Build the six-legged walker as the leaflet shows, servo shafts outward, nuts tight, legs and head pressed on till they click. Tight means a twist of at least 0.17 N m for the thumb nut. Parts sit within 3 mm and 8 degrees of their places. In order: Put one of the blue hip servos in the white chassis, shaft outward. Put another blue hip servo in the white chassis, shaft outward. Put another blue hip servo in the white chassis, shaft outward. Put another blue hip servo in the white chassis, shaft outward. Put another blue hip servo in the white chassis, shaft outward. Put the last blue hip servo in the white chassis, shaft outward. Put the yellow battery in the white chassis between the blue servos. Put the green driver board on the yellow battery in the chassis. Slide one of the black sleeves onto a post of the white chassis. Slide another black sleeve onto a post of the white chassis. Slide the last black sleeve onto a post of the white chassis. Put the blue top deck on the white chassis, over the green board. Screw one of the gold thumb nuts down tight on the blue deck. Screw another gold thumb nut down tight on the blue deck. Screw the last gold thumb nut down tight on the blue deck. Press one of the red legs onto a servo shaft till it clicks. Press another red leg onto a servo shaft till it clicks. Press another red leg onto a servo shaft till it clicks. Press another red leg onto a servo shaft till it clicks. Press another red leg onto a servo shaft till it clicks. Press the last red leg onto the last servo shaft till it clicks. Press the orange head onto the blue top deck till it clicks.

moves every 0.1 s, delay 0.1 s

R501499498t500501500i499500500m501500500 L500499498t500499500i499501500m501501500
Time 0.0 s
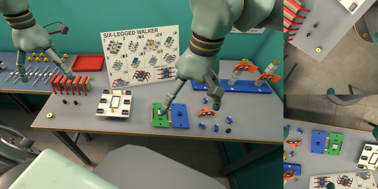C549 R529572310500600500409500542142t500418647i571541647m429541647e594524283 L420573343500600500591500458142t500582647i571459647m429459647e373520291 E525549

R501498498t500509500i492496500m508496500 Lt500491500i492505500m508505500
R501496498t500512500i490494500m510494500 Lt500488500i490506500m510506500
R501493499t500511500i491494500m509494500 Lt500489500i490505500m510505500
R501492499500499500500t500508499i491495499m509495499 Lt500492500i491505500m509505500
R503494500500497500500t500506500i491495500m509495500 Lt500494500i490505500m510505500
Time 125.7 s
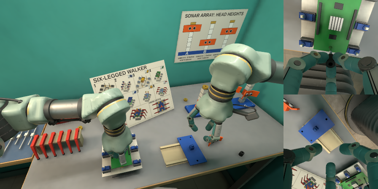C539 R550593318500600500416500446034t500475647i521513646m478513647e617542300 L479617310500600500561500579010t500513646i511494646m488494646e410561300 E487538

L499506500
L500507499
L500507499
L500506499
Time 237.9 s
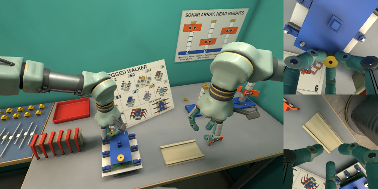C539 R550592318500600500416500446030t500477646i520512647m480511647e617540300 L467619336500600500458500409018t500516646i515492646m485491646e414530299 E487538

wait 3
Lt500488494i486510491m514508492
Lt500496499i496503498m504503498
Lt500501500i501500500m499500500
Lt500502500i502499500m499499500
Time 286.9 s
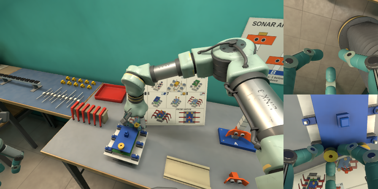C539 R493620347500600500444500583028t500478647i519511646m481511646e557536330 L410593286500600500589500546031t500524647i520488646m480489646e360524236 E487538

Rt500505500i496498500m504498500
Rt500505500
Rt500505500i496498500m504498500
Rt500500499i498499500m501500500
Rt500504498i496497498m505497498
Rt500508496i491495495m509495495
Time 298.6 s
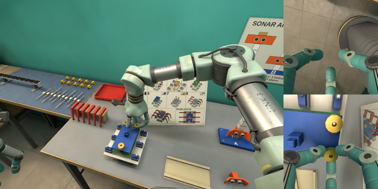C539 R493620347500600500581500559019t500482646i515508646m485509646e560542330 L410592286500600500589500546031t500524647i520488646m480489646e360524236 E487538

R501498499500574500500e502514501
R501499499500574500500
R501499499500574500500
R501498499500574500500
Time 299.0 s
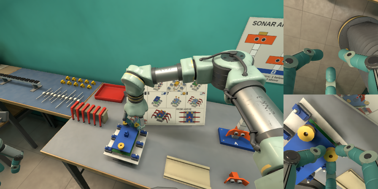C539 R493619347500600500598500479019t500482646i515508646m485509646e560545331 L410592286500600500589500546031t500524647i520488646m480489646e360523236 E487538

R501498499500574500500
R501499499500574500500
R501499498500574500500
R501499498500574500500
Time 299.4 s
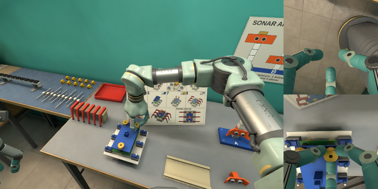C539 R493619347500600500550500413019t500483646i515508646m485509646e561549331 L410592286500600500589500546031t500524647i520488646m480489646e360523236 E487538

R501499498500574500500
R501498498500574500500
R501498499500573500500e498520500
R501499499500573500500
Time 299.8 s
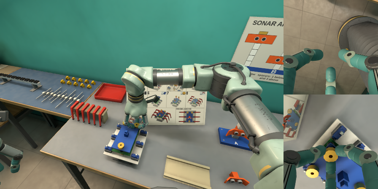C539 R493619347500600500469500405019t500482647i515508646m485509646e562554331 L410592286500600500589500546031t500524647i520488646m480489646e360523236 E487538

R501499499500574500500
R501499499500574500500
R501499499500574500500
R501499499500574500500
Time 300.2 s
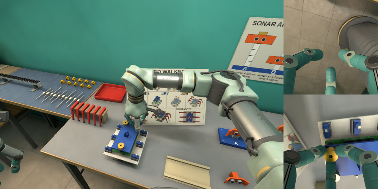C539 R493619347500600500409500459019t500482647i515508646m485509646e562561330 L410592286500600500589500546031t500524647i520488646m480489646e360524236 E487538

R501499499500572500500
R501499499500555500500
R501498499500532500500
R501499499500513500500t500508496i489496494m509492495
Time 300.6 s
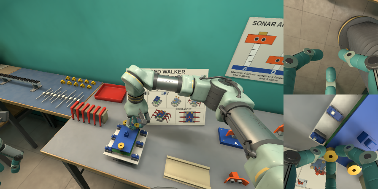C539 R493620347500600500405500531019t500482646i515508646m485509646e561566330 L410592286500600500589500546031t500524647i520488646m480489646e360524236 E487538

Rt500507497i491497496m507493496
hold
Rm507494496
Rt500504499i495498498m505496498
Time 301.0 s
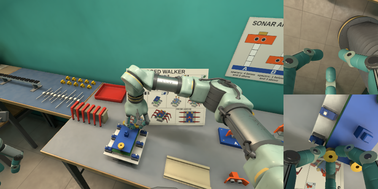C539 R493620347500600500407500537019t500482646i514509646m484509646e561567330 L410592286500600500589500546031t500524647i520488646m480489646e360523236 E487538

Rt500501500i499499500m501499500
Rt500499500i501500500m499501500
Rt500498500i502501500m498501500
Rt500497499i502502499m498501499
hold
Ri502501500
Rt500499500m499501500
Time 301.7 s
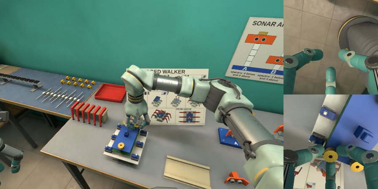C539 R493620347500600500407500537026t500478646i517511646m481510646e561567330 L410592286500600500589500546031t500524647i520488646m480489646e360523236 E487538

R501498499500495500500
R501498499500483500500i501501501
R501498499500466501500
R501498499500449501500
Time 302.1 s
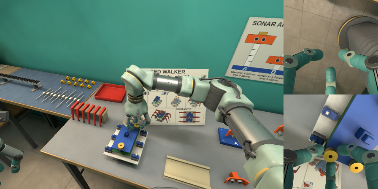C539 R493619347500600500403500522028t500478646i519511647m481511646e561565330 L410592286500600500589500546031t500524647i520488646m480489646e360523236 E487538

R501498499500436501500
R501498500500429500500
R501498500500427500500
R501498500500426500500
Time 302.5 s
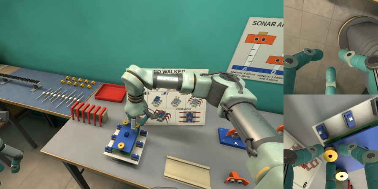C539 R493619347500600500414500450028t500478646i519511647m481511646e562559331 L410592286500600500589500546031t500524647i520488646m480489646e360523236 E487538

R501498499500426500500
R501499499500426500500
R501499499500426501500
R501499499500427501500
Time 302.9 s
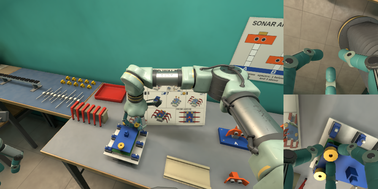C539 R493619347501600500479500402028t500478646i519511647m481511646e561553331 L410592286500600500589500546031t500524647i520488646m480489646e360523236 E487538

R501498499500427501500
R502498499500426500500
R501499499500426500500
R501499499500426500500
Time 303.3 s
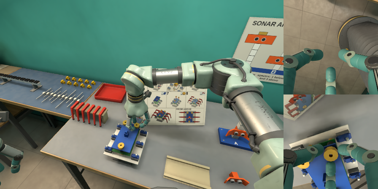C539 R493619347500600500559500419028t500478646i519511647m481511646e561548331 L410592286500600500589500546031t500524647i520488646m480489646e360523236 E487538

R501499499500426500500
R501498499500426500500
R502498499500426500500
R501498499500426501500
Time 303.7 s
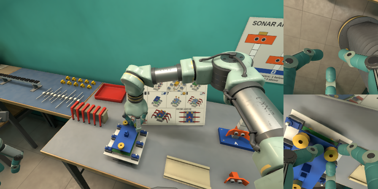C539 R493619347501600500599499489028t500478646i519511647m481511646e560544331 L410592286500600500589500546031t500524647i520488646m480489646e360523236 E487538

R501499499500426501500
R501499499500426501500
R502499499500426500500
R502499499500427500500
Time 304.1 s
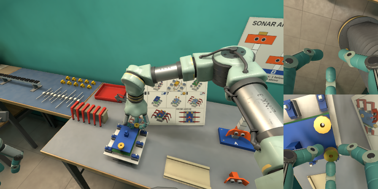C539 R493619347500600500574500567028t500478646i519511647m481511646e559540330 L410592286500600500589500546031t500524647i520488646m480489646e360523236 E487538

R501499499500427500500
R501499499500427500500
R501499499500426500500
R501499500500426500500
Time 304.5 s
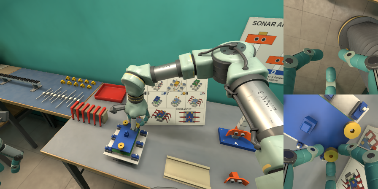C539 R493619347500600500501500600028t500478646i519511647m481511646e558537330 L410592286500600500589500546031t500524647i520488646m480489646e360523236 E487538

R501499499500434500500
R501499499500456500500
hold
R501499499500493500500
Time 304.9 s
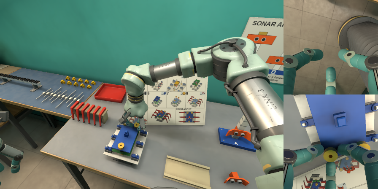C539 R493619347500600500445500584028t500478646i519511647m481511646e557536330 L410592286500600500589500546031t500524647i520488646m480489646e360523236 E487538

hold
hold
Rt500502501i497498500m501499501
Rt500504501i495497500m503498501
Rt500505500m504498500
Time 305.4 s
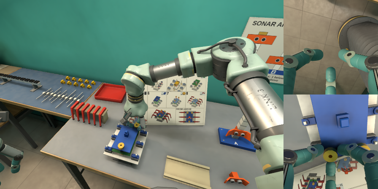C539 R493619347500600500444500583025t500480647i517510647m481511647e557536330 L410592286500600500589500546031t500524647i520488646m480489646e360523236 E487538

Rt500506500i495497500m505497500
Rt500503499i497498499m503498499
Rt500509496i489493494m511494494
Rt500515492i482489488m519489488
Rt500518490i478487485m523487485
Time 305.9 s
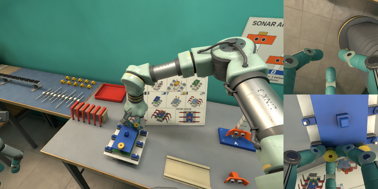C539 R493620347500600500444500583019t500483647i514509647m484509647e557536330 L410592286500600500589500546031t500524647i520488646m480489646e360523236 E487538

R501498499500501500500m521488487
R501498499500511500500t500517491
R501498499500525500500
R501498499500544500500t500513494i484490490m517490491
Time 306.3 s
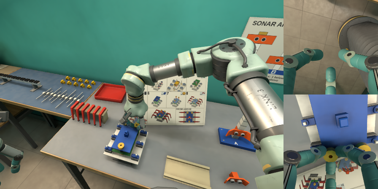C539 R493620347500600500453500588018t500483646i514509646m484509646e557536330 L410592286500600500589500546031t500524647i520488646m480489646e360523236 E487538

R501498499500558500500t500511495i485491491m515491492
R501498499501568500500
R501498499501572500500t500513494i484490490m516491491
R502498499501574500500t500514493i482489489m518489490e503514502
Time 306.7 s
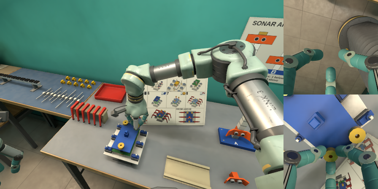C539 R493620347500600500521500598018t500483647i514509647m484509646e558538330 L410592286500600500589500546031t500524647i520488646m480489646e360523236 E487538

R502498499500574501500t500516492i480488487m520488488
R502498499500574501500t500517491i478487486m521488487
R502498499500574500500
R501498499500574500500
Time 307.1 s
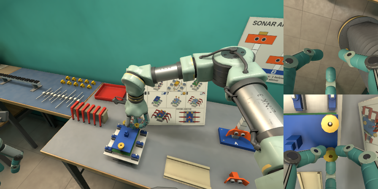C539 R493619347500600500586500550018t500483646i514508647m485509646e560542330 L410592285500600500589500546031t500524647i520488646m480489646e360523236 E487538

R501498499500574500500
R501498499500574500500
R501498499500574500500
R501498499500574500500
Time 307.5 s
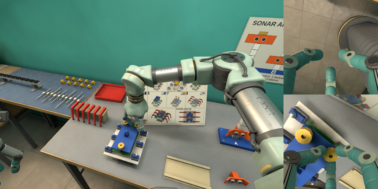C539 R493620347500600500595500469018t500483646i514508647m485509646e560546331 L410592285500600500589500546031t500524647i520488646m480489646e360523236 E487538

R501498499500574500500
R501498499500574500500
R502498499500574500500t500515492i479489487m519488489
R502498499500574500500t500511495i484492491m514491493
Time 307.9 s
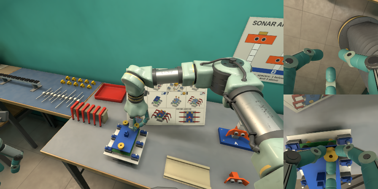C539 R493620347500600500541500409018t500483646i515508647m485509646e561550331 L410592286500600500589500546031t500524647i520488646m480489646e360523236 E487538

R502498499500574500500
R502499498500574500500i482493490m513490492
R501499498500574500500t500512494m512487492
R500499498500574500500t500512494i480498491m511484491
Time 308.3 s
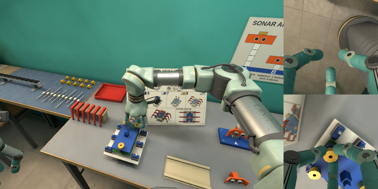C539 R493620347500600500460500408017t500484646i515503646m488514646e562555331 L410592286500600500589500546031t500524647i520488646m480489646e360523236 E487538

R500498499500573500500t500514493i478500490m512481490
R500498499500562500500t500515492i476500488m513478488
R501499499500493500500t501516491i474501487m513476487
Ri473503487m512474487
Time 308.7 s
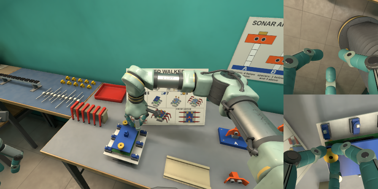C539 R493620346500600500413500451017t500484646i514500645m489515646e562559331 L409592286500600500589500546031t500524647i520488646m480489646e360523236 E487538

Rt501516492i475505489m511472487
hold
hold
R499499501500508500500t501516492i477503489
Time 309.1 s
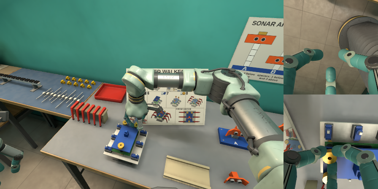C539 R494620346500600500431500428016t500484646i512504645m484512646e562557331 L409592286500600500589500546031t500524647i520488646m480489646e360523237 E487538

R499498501501517500500t501517491i475503488m516475485
R499498500501524500500t501517491m516474485
R499498500501525500500t501517491i475504487m516473484
R499498501500521500500t501517491
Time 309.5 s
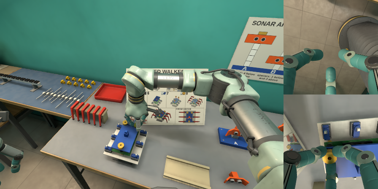C539 R493620346500600500417500444017t500484646i511506645m482509647e562559331 L409592286500600500589500546031t500524647i520488646m480489646e360523237 E487538

R499498501500515500500
R499498502500511500500
R501499499500497500500
hold
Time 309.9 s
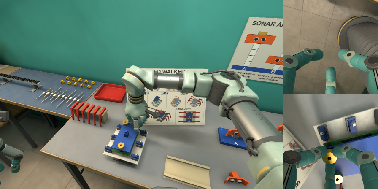C539 R493620346500600499410500456017t500484646i512505645m482509647e562560331 L409592286500600500589500546031t500524647i520488646m480489646e360523237 E487538

Ri476503488m520476484
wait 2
Rt500509496i487500495m513488493
R500498500t500501500i499500500m501499500
R500497500t500499500i501501500m499500500
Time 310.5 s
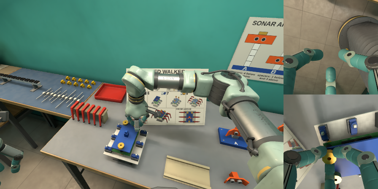C539 R494620346500600499413500450018t500484646i511506645m481509647e563559331 L410592286500600500589500546031t500524647i520488646m480489646e360523236 E487538

Rt500497500i502502500m498500500
R501494499t500497499i502503499m497501499
R501489499t500497499i502502499m497501499
R501479499i502502499m498501500
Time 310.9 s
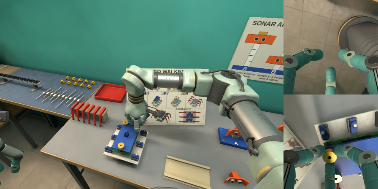C539 R494619346500600499413500451024t500480646i514508645m479511647e562558331 L410592286500600500589500546031t500524647i520488646m480489646e360523236 E487538

R501471499t500498500i504502500m501500500
R501468499t500498501i504503501
R501471499m502500500
R501481499i502502502
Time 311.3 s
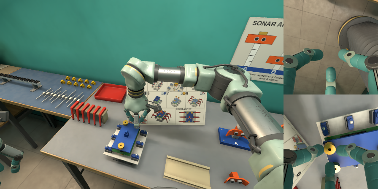C539 R494610346500600499413500451029t500478646i518510645m479511647e562552331 L410592286500600500589500546031t500524647i520488646m480489646e360523236 E487538

R501490499i502501501m501501500
hold
hold
hold
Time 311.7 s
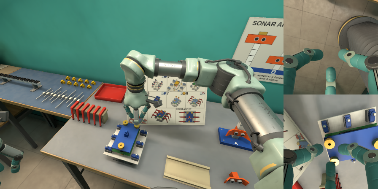C539 R493607346500600499413500451031t500477647i520511647m480512647e562551331 L410592286500600500589500546031t500524647i520488646m480489646e360523236 E487538

B501502496
B502506484
R501499499 B505513466
B508519449
B511524437
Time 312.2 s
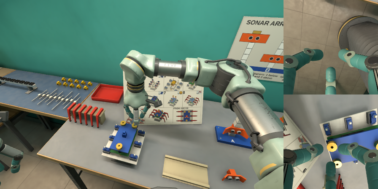C539 R493607346500600499413500451031t500477647i520511647m480512647e562551330 L409592286500600501589500546031t500524647i520488646m480489646e359523240 E487538

B512526432
B512527432
B510524438
B508520448
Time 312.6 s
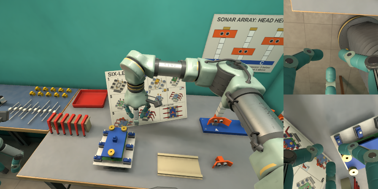C539 R494607346500600499413500451031t500477647i520511647m480512647e564551329 L410592286500600500589500546031t500524647i520488646m480489646e360523239 E487538

B505513464
B503506483
hold
hold
